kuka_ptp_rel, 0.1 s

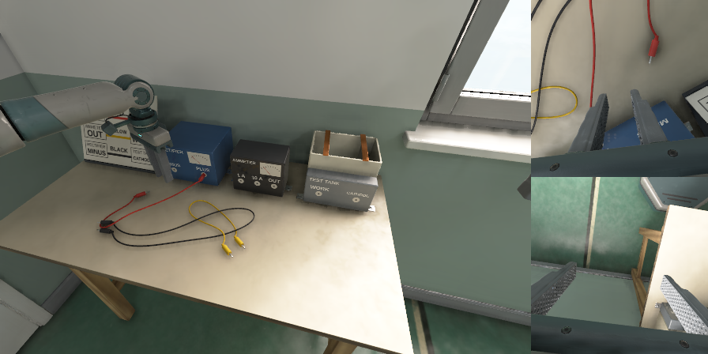R joints 107 62 -74 111 -70 115 -125, 488 -373 1114, 0 0 -100, 0 100 0, 128. L joints 93 61 -94 90 91 -88 5, 622 460 884, 0 0 -100, 40 91 0, 35. Torso joints 629. Base. Head 14 40. Camera 137 20 1363, 74 18 -65, 23 -97 0

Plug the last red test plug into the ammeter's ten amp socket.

R: PTP_REL {A1 -0.05, A2 0.02, A3 -0.02, A4 0.05, A5 -0.04, A6 -0.06, A7 0.01}
L: PTP_REL {A1 -0.87, A2 0.99, A3 -0.06, A4 -1.45, A5 -0.42, A6 0.74, A7 -6.58}
